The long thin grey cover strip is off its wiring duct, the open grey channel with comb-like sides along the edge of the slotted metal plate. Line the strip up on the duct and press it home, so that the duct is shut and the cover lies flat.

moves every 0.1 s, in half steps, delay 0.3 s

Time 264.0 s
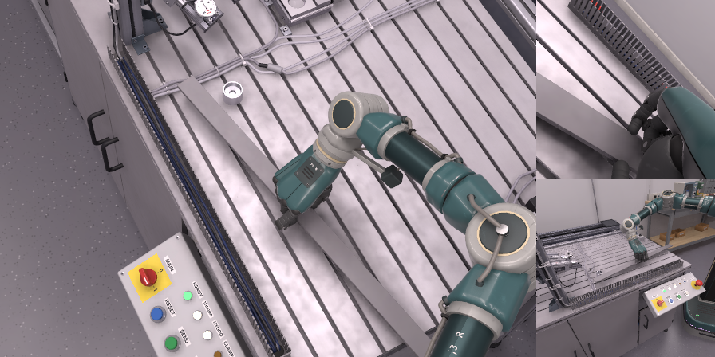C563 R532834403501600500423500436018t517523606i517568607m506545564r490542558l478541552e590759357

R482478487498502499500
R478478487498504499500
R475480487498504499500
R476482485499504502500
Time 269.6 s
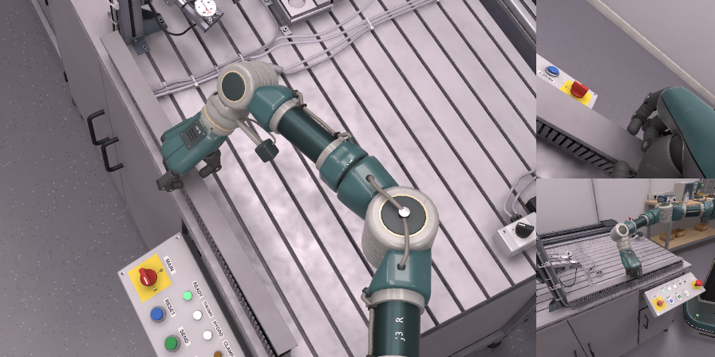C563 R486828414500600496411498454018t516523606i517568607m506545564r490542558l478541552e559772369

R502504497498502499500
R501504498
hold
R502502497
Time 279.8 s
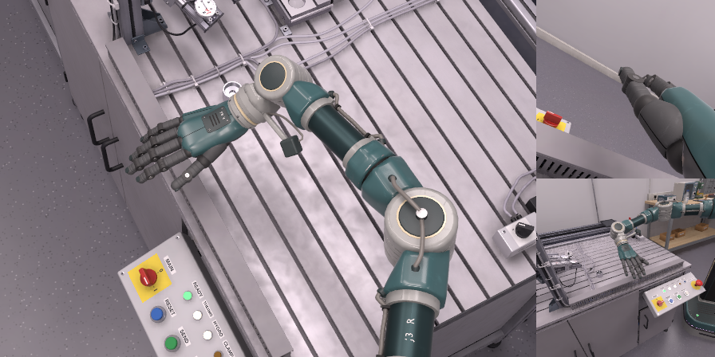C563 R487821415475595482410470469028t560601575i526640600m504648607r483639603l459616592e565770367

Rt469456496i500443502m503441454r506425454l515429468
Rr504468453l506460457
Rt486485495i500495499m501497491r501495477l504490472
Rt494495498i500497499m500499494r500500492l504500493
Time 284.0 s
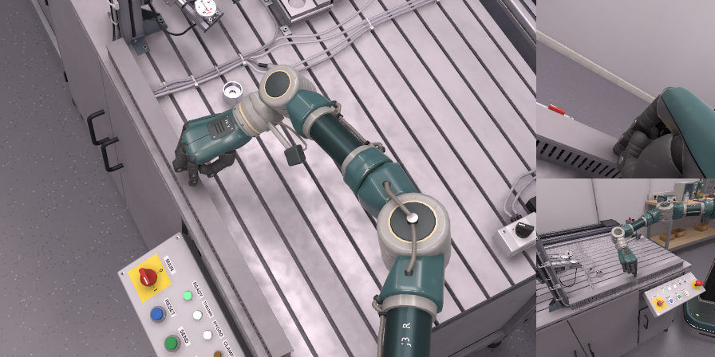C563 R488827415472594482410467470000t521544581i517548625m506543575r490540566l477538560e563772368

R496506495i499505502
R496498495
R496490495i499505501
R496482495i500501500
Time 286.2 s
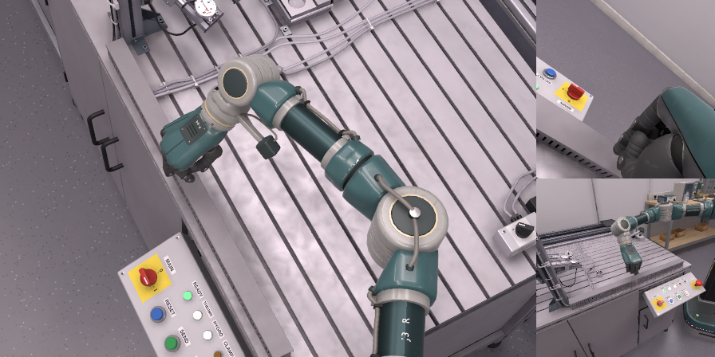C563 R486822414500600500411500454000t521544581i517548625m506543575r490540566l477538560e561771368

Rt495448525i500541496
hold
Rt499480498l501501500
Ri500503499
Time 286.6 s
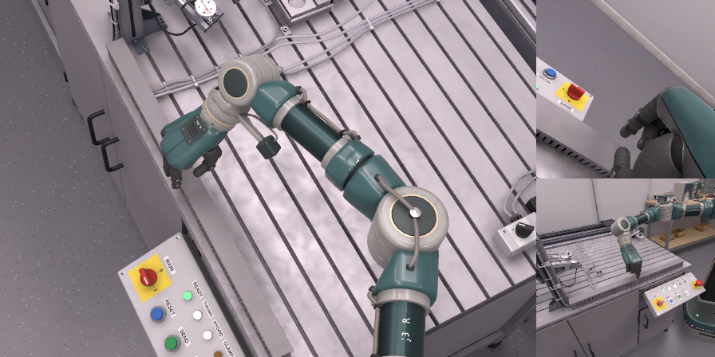C563 R487822414500600500411500454019t518528617i514582629m506543575r490540566l478539560e561771368

Rt500497499
Rt500503501i500494502
Rt500509501i500489502
R502502497t500514501i500489501
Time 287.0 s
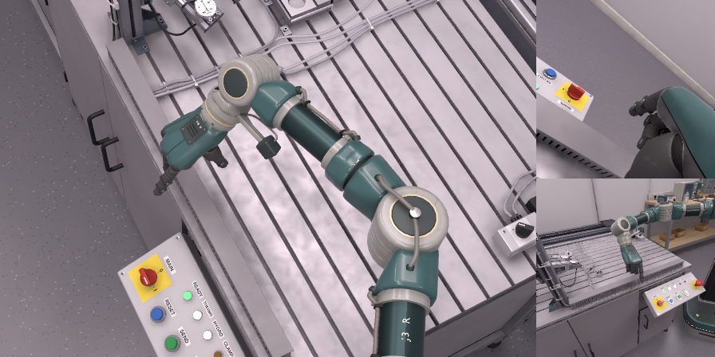C563 R487822414500600500411500454070t515489623i515605624m506543575r490540566l479539560e561771368

R502504497t500512499i500489497
R501504498t500509495i500490492
R501504498t500510489i500488485
R501506496t501511484i501489485
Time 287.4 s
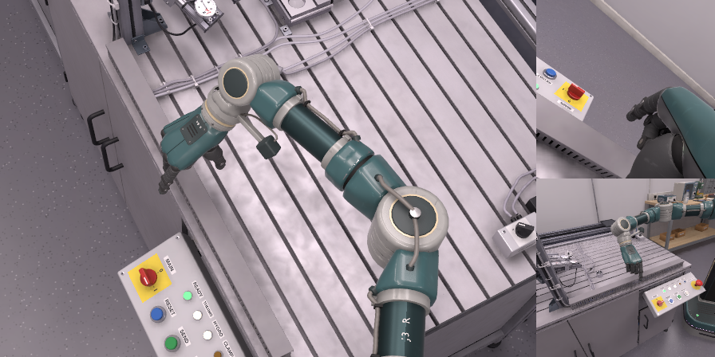C563 R487823414500600500411500454054t515500625i515594626m506543575r490540566l479539560e561771368

R501506496t500507489i500497492
R502506497t500504492i500498496
R501508498t499501499i499500500m500500499r500500499
R501508498t500500499i500500499
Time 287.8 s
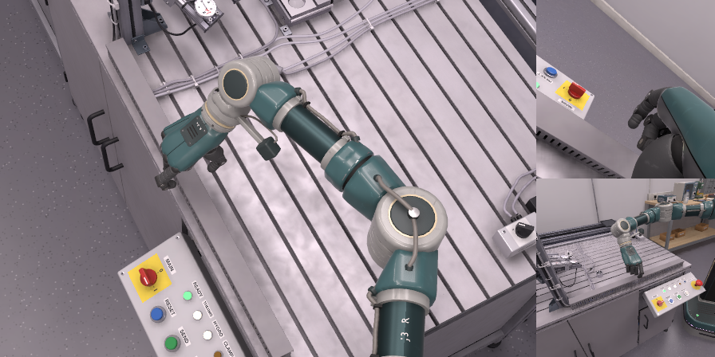C563 R487824414500600500411500454032t516513612i516578610m506543575r490540566l479539560e561771368

R501508496t500501500i500499500
R502506497t500504499i500497499m500500498r500501498l500500498
R502508497t500501499i500500499m500500501r500500501l500499500
R501508498t500501500i500500499m500500501r500500501
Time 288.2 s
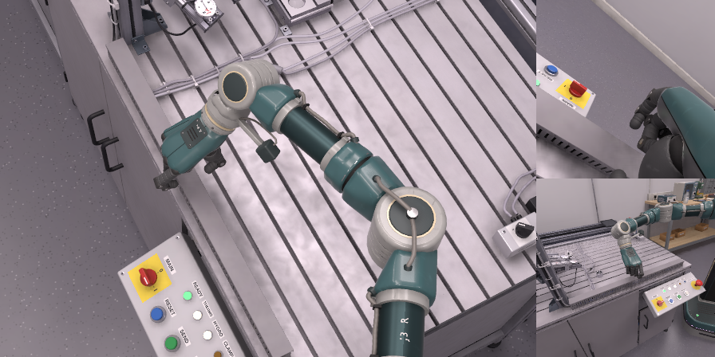C563 R486826414500600500411500454031t516515608i516578608m506543574r490540566l479539560e561771368

R500508497t500499499l500500501
R502508497
R502508497
R502508497
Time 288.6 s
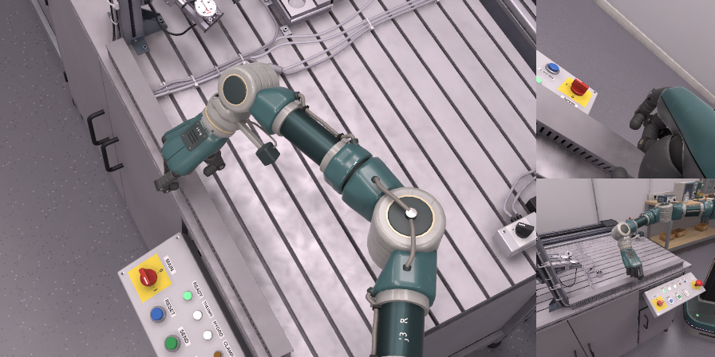C563 R487828414500600500411500454028t516517607i516577607m506543574r490540566l479539559e561771368

R501508496
R502508497
R501506498
R501506498
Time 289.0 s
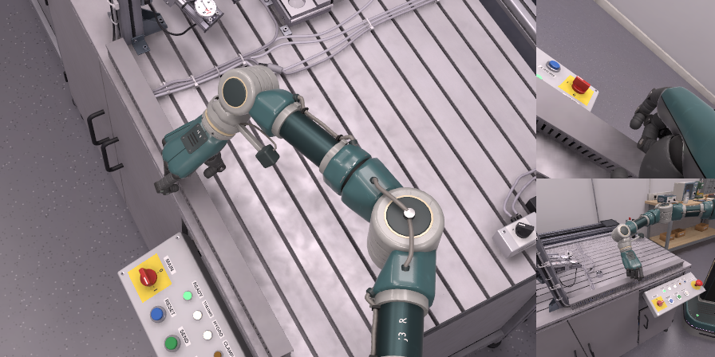C563 R487830414500600500411500454029t516517607i516577607m506543574r490540566l478539560e560772368

R501508496
R501506496
R502504497
R501502498
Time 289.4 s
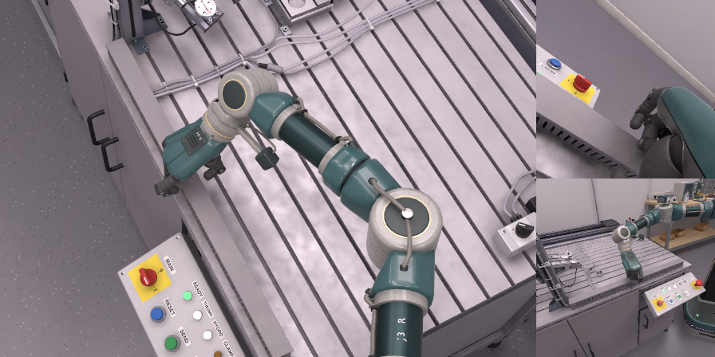C563 R487831414500600500411500454029t516517607i516577607m506543574r490540566l478539560e560772368

hold
hold
Rt500501500i500499500
Rt501505500i501495500
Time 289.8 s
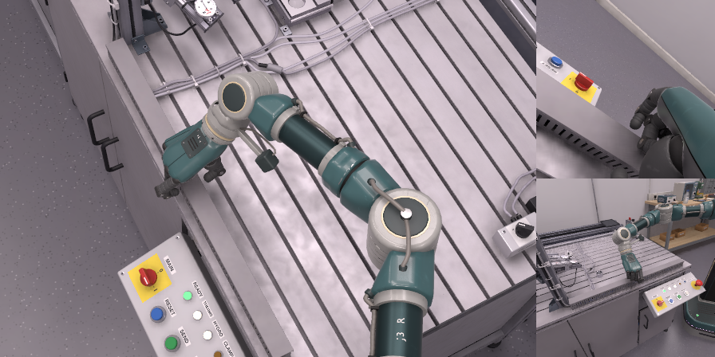C563 R487833414500600500411500454029t516517607i516577607m506543574r490540566l478539560e560773368

hold
Rt501505500i501495500
Ri500495500
Ri500495501
Ri500495501
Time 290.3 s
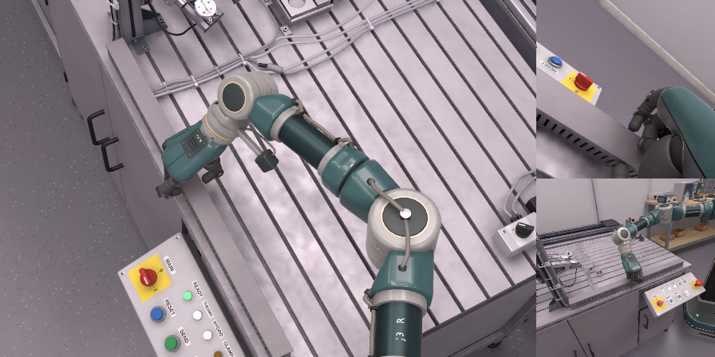C563 R487833414500600500411500454021t517521607i517572607m506543574r490540566l478539560e560773368

Rt499497500i500499500
Rt500500499i501498498m500500498r500500498l501500499
Rt500502499i501497498m500500497r500500497l501500497
Rt501504499i501495498m500500497r500500497
R502498497m500500497r500500497l501500497
Ri500495499m500500497r500500497l500500498
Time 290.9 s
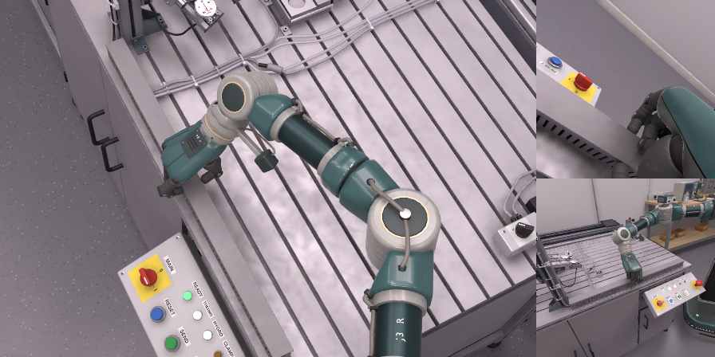C563 R486833414500600500411500454020t517522606i517569608m506543573r490540565l479539559e560773368

Rt500503499m500500497r500500497l500500498
Rm500500497r500500497l500500498
Rm500500497l500501498
hold
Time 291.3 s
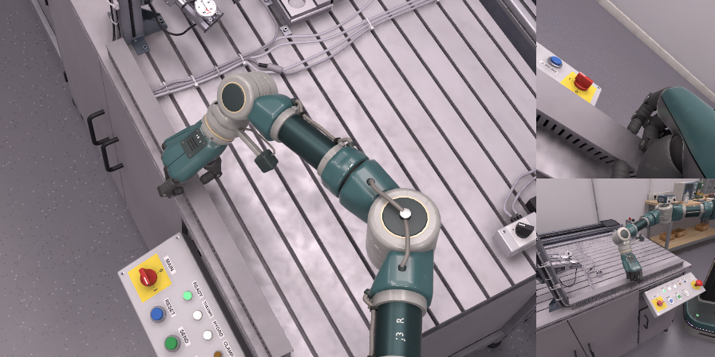C563 R486833414500600500411500454017t517524606i517568608m506543569r490540561l479539555e560773368

R502496497i501495498m500501498r500501499l500501499
R502494497
R502492497
Rm500500499r499501499l500501499
R502492497
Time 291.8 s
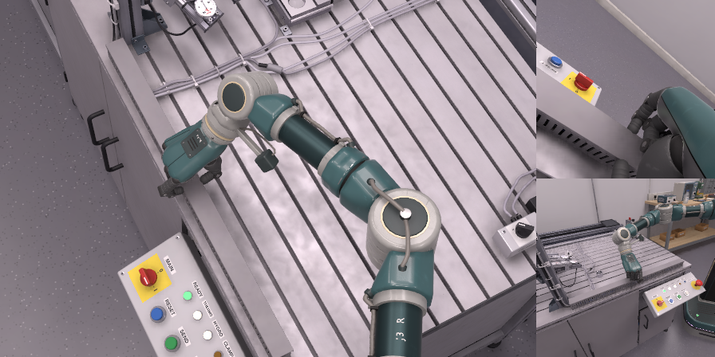C563 R487833414500600500411500454017t517524606i517569608m506544566r490540559l478540553e560773368

hold
hold
Rt500501500i501496499
Rt500501500i500499500
Rt500499500i500501500
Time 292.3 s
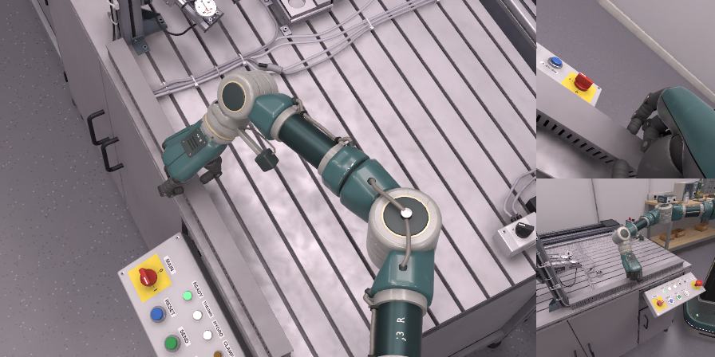C563 R487832414500600500411500454017t517524607i517569608m506544564r490541558l478541552e560772368

Rt500498499i500501499
R500496497t500497499i500502499
Rt500497500i500502499
Rt499493501i499508500m500500503r500500502l500500502
Rt499493502i499508501m500500506
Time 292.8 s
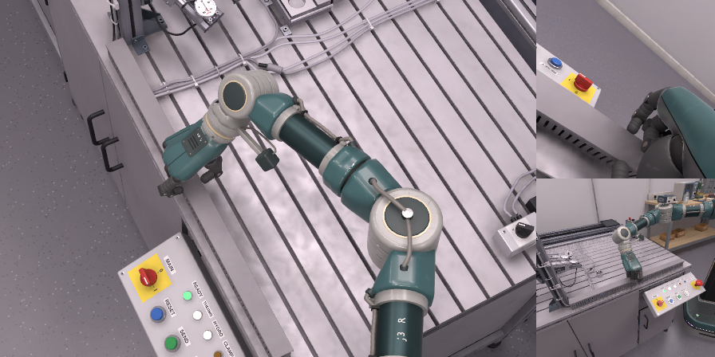C563 R487832414500600500411500454020t517523606i517571608m506544564r490541558l478541552e560772368

Ri499506501m500499507r500499506l501498503
R502498497t499498501m500500506l500499503
Rm500500504r500499505
R502494497r500500502l500500502
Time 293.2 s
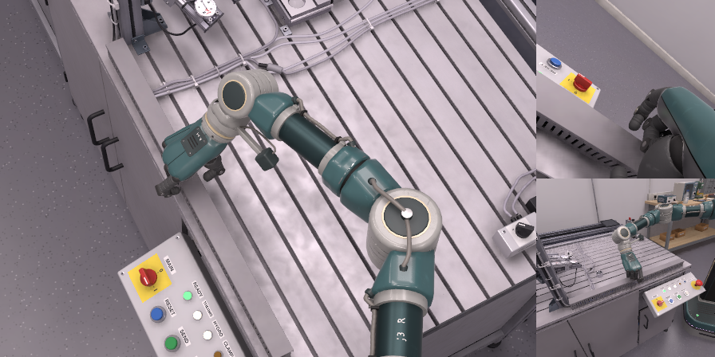C563 R487832414500600500411500454031t516515608i516578609m506544569r490541560l478541554e560772368

R501488496r500500502
R500478497l501500502
R502472497t500496506i499505507
R505466496t500492512i499510515
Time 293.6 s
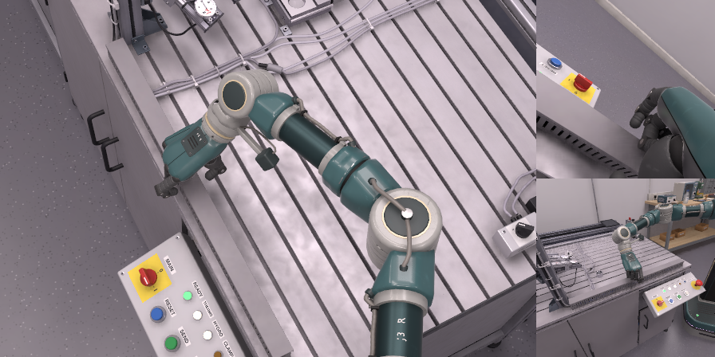C563 R487831414500600500411500454032t515514608i516579609m506544574r490540565l478540557e560772368

R506462495t500487515i500513515l500499501
R509456491t499483510i500512509
R514452488t501484504i501512502
R519448487t501489500i500511499
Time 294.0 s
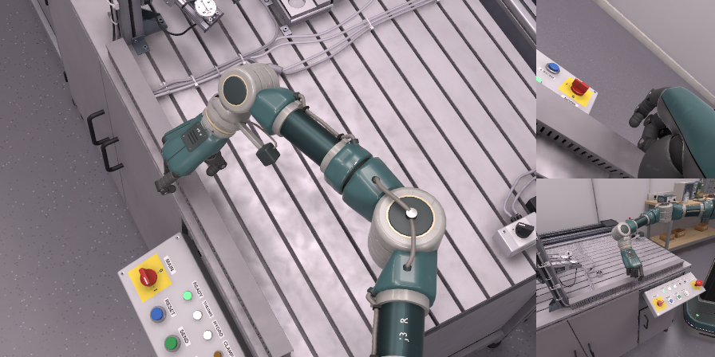C563 R487826414500600500411500454042t515508617i515588621m506544574r490540566l479540559e562771368

R522446483t500493498l501500500
R527446483t499497499
R530446479
R532446479
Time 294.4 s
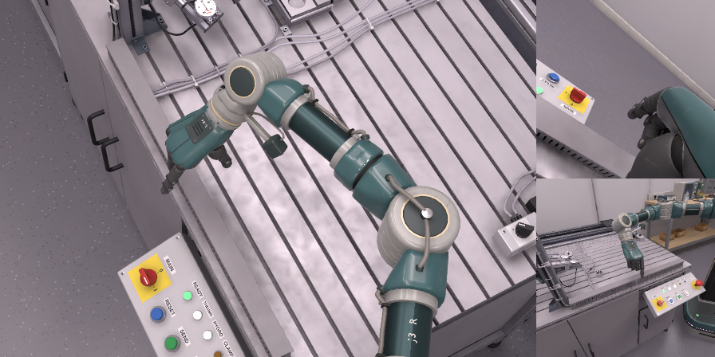C563 R490816412500600500411500454069t516490624i515603624m506544574r490540566l478539559e566768367

R531446478
R531450478
R531452478
R530456479
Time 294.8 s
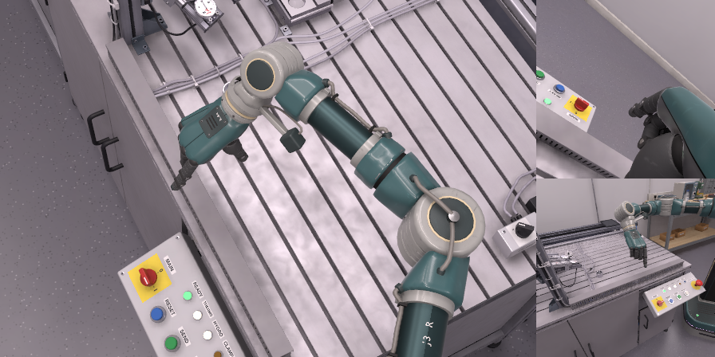C563 R496805409500600500411500454071t515488623i515603624m506544574r490540566l479539559e574764365

R527460483
R523468485
R518474488
R513482489
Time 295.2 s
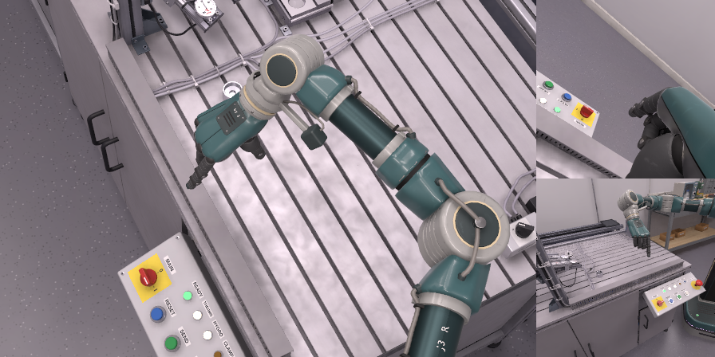C563 R501796405500600500411500454071t515488623i515603624m506544574r490540566l479539559e579762363

R507488493
hold
hold
hold
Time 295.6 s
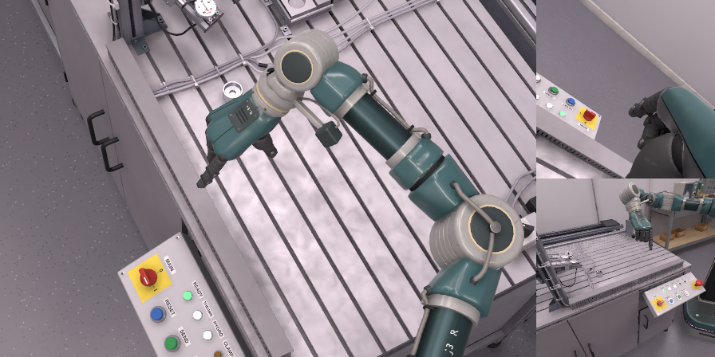C563 R505791403500600500411500454071t515488623i515603624m506544574r490540566l479539559e582761362

hold
hold
hold
hold
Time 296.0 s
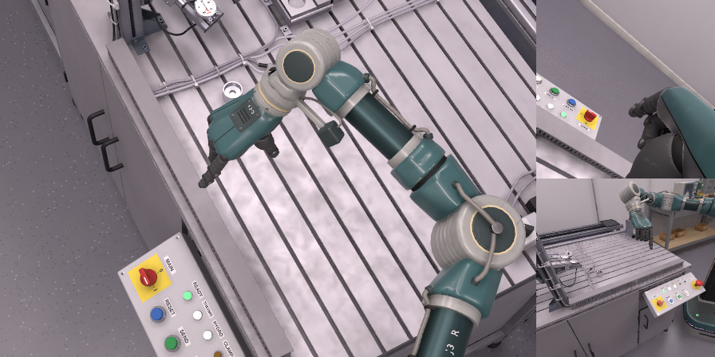C563 R505791403500600500411500454071t515488623i515603624m506544574r490540566l479539559e581761362

hold
hold
hold
hold
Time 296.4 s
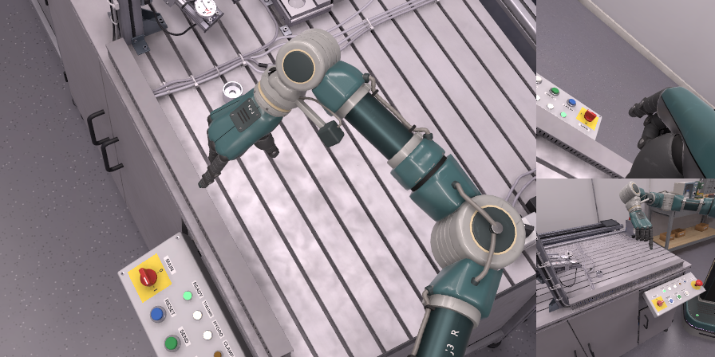C563 R505791403500600500411500454071t515488623i515603624m506544574r490540566l479539559e581761362

hold
hold
hold
hold
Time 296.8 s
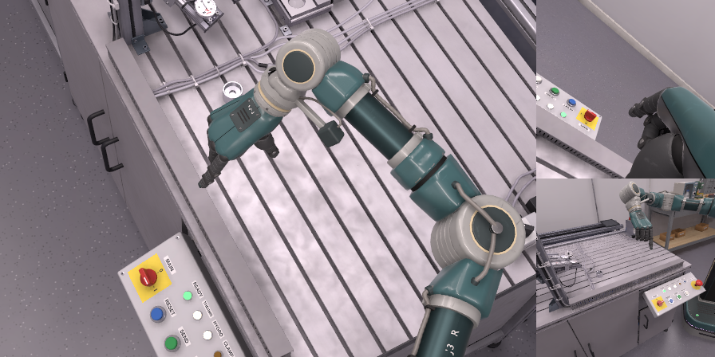C563 R505791403500600500411500454071t515488623i515603624m506544574r490540566l479539559e581761362

done
